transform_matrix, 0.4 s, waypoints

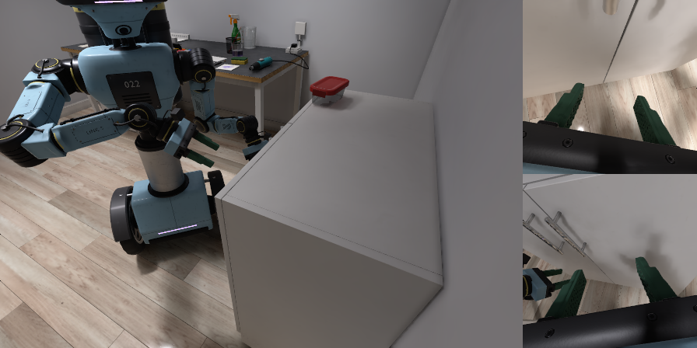R 411 206 762, 23 78 -59, 92 -36 -12, 66. L 238 427 527, 55 21 -81, 37 -93 1, 66. Camera 1031 169 1155, -76 23 -61, 29 96 -1
right matrix: 0.310 0.923 0.228 0.411 0.513 -0.364 0.777 0.206 0.801 -0.125 -0.586 0.762; gripper: 0.066
left matrix: 0.753 0.366 0.547 0.238 0.301 -0.931 0.209 0.427 0.585 0.008 -0.811 0.527; gripper: 0.066

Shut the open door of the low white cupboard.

done
